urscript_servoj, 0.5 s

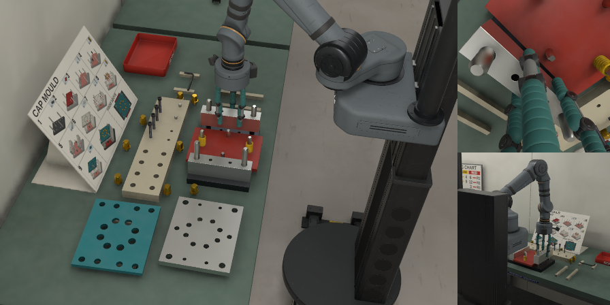R joints -47 70 47 125 -4 11 157, 444 -2 85, -1 0 -100, 1 100 0, 52. Torso joints 876. Base. Camera 280 1395 1304, 8 -71 -70, -99 -15 4
servoj([-0.8181, 1.2145, 0.8132, 2.1743, -0.0778, 0.1906, 2.7368])
rq_move(152)
set_torso([0.876])
set_base([0.000, 0.000, 0.0000])

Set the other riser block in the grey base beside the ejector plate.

servoj([-0.8206, 1.2171, 0.9201, 2.1271, -0.0782, 0.1254, 2.7687])
rq_move(126)
